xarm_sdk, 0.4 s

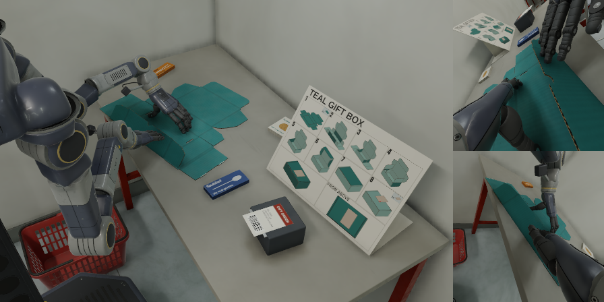R 373 88 827, 5 3 -100, 84 54 6, 29, tips 55 104 74, 26 141 100, 5 154 101, -18 145 97, -40 123 85. L 555 205 797, 2 -2 -100, -28 96 -2, 96, tips 15 37 105, 21 -130 107, 4 -131 108, -13 -131 104, -31 -125 83. Base. Camera -60 -914 1774, 47 59 -66, 78 -62 0
right.set_servo_cartesian([372.8, 87.6, 827.0, 176.7, 0.2, 122.8])
right.set_gripper_position(255)
right.move_thumb(55.0, 103.8, 74.2)
right.move_index(26.4, 140.9, 100.4)
right.move_middle(4.9, 154.4, 101.1)
right.move_ring(-17.6, 145.0, 97.4)
right.move_little(-40.2, 123.2, 85.1)
left.set_servo_cartesian([554.5, 204.6, 796.6, -178.8, 0.8, -163.5])
left.set_gripper_position(850)
left.move_thumb(14.9, 37.0, 105.2)
left.move_index(21.3, -130.3, 106.9)
left.move_middle(4.0, -131.2, 107.6)
left.move_ring(-12.6, -131.1, 104.3)
left.move_little(-30.7, -125.2, 83.1)
base.move(0.0, 0.0, 0.0)

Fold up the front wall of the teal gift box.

right.set_servo_cartesian([352.0, 78.4, 826.4, 172.4, 0.2, 123.9])
right.set_gripper_position(245)
right.move_thumb(54.9, 103.8, 74.2)
right.move_index(27.1, 143.5, 96.9)
right.move_middle(4.6, 151.6, 103.9)
right.move_ring(-17.5, 145.0, 97.5)
right.move_little(-40.1, 123.2, 84.7)
left.set_servo_cartesian([550.6, 204.8, 785.9, -179.5, 0.1, -164.3])
left.move_thumb(12.4, 32.0, 109.4)
left.move_index(21.2, -130.3, 107.0)
left.move_middle(7.0, -115.1, 115.6)
left.move_ring(-12.4, -131.9, 104.0)
left.move_little(-30.5, -125.3, 83.0)
base.move(0.1, 0.0, 0.0)
